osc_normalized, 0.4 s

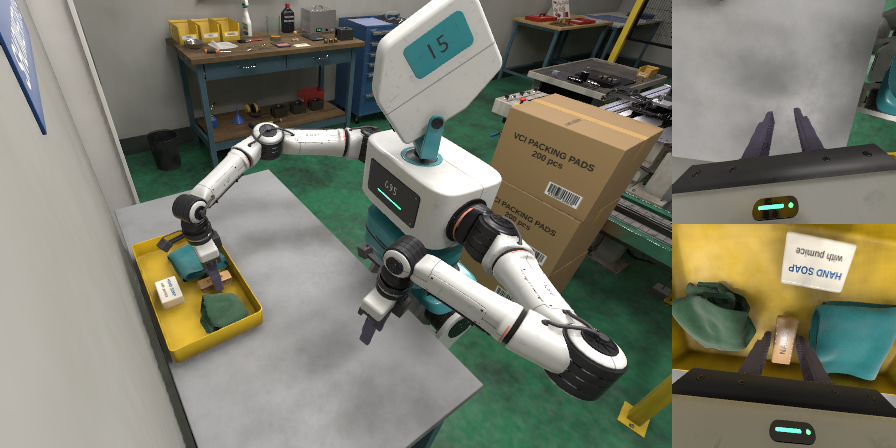R 577 -177 843, -9 0 -100, 9 -100 0, 47. L 314 214 933, 5 -13 -99, -93 -36 0, 38. Base. Camera 662 598 1636, -41 -67 -62, -88 48 6

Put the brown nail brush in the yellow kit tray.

[0.005, 0.000, 0.135, -0.005, 0.003, 0.000, 0.19, 0.000, 0.000, 0.000, 0.000, 0.000, 0.000, 0.41, 0.000, 0.000, 0.000]
